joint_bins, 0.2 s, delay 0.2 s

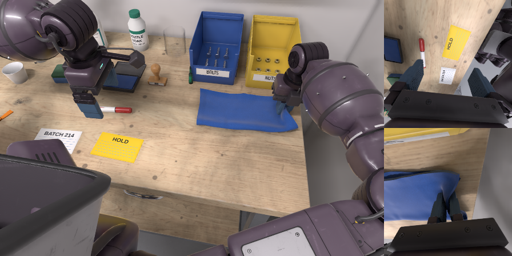R joints -37 120 91 87 106 -91 19, 748 -440 925, -1 7 -100, 8 -99 -8, 11. L joints 156 53 -65 114 -61 104 14, 577 2 1069, 0 0 -100, -100 -6 0, 94. Torso joints 16. Camera 220 -286 1466, 60 13 -79, 19 -98 -3

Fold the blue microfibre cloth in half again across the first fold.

128 140 144 135 127 113 150 16 127 128 128 128 128 127 128 255 129
